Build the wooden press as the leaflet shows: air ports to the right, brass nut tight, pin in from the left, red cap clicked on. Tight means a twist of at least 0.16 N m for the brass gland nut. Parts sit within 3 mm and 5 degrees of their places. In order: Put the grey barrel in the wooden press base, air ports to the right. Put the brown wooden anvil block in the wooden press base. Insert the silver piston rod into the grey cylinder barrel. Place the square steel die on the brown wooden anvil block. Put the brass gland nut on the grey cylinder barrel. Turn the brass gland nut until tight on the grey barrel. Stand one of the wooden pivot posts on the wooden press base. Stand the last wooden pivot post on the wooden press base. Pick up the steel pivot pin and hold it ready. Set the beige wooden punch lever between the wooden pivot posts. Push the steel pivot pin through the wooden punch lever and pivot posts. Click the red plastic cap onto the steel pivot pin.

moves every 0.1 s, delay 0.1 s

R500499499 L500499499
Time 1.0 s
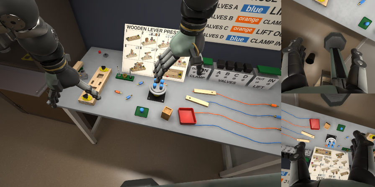C552 R530582333500600499400500491126t500425645i523574647m500574647r477574647e596504300 L440602322499600499600501509126t500576645i523426647m500426647r477426647e380520283

Li500498499r500498499
Li500490495r500490495
Li500486493r500486493
Li500480489r500480489
Li500485491r500485491
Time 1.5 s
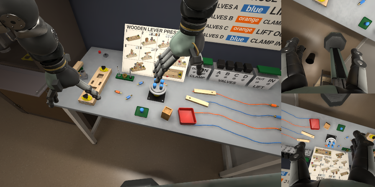C552 R530582333500600499400500491126t500425645i523574647m500574647r477574647e596504300 L440602322499600499600501509126t500576645i523415642m500426647r477415642e380520283

Li500487491r500487491
Li500491493r500491493
hold
hold
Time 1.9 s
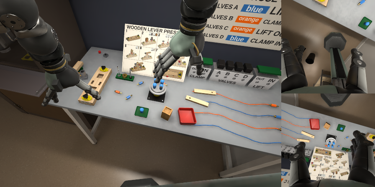C552 R530582333500600499400500491126t500425645i523574647m500574647r477574647e596504300 L440602322499600499600501509126t500576645i523399631m500426647r477399631e380520283

B503503496
B511510486
B522519474
B532527462
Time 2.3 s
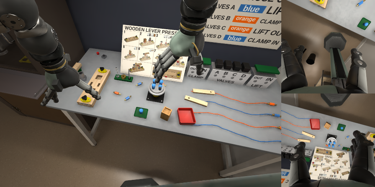C552 R530581334500600500400500491126t500425645i523574647m500574647r477574647e595504301 L439602323499600500600501509126t500576645i523398630m500426647r477398630e379520283

B540533452
L497502502 B544536447
B547538444
B546537445
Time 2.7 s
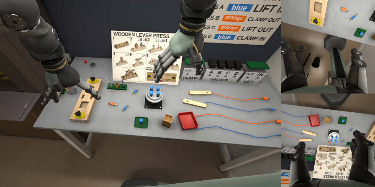C552 R530582333500600499400500491126t500425645i523574647m500574647r477574647e597504300 L440603322499600499600501509126t500576645i523398630m500426647r477398630e382520279

B540533452
B533528460
B524521470
B514512482
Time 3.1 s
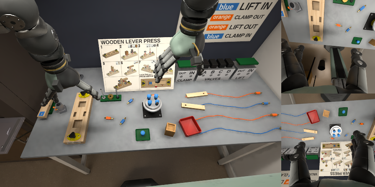C552 R531582332500600499400500491126t500425645i523574647m500574647r477574647e597504298 L440603321499600499600501509126t500576645i523398630m500426647r477398630e381520282

R503499496
hold
hold
hold
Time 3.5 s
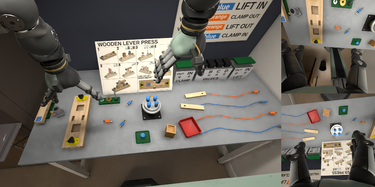C552 R531581332500600499400500491126t500425645i523574647m500574647r477574647e597504299 L440602321499600499600501509126t500576645i523398630m500426647r477398630e379520283

hold
hold
hold
hold
